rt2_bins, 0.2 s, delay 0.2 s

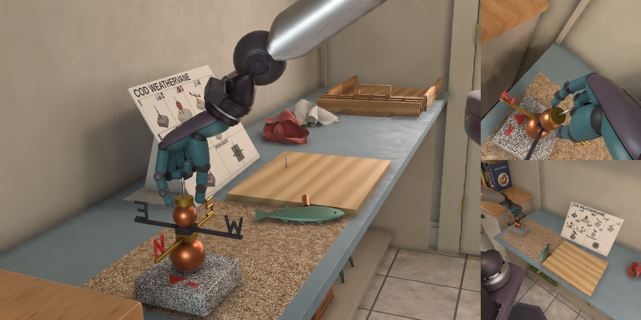R 653 168 964, 3 8 -100, 94 -34 1, 12, tips 1 29 125, 28 68 126, 7 44 71, -10 40 63, -21 40 57. Base. Camera 558 988 1257, 1 -96 -28, -100 0 -3

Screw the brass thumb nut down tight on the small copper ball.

0 128 128 128 128 128 128 255 135 136 127 124 119 125 128 128 128 128 128 128 128 128 128 128 128 128
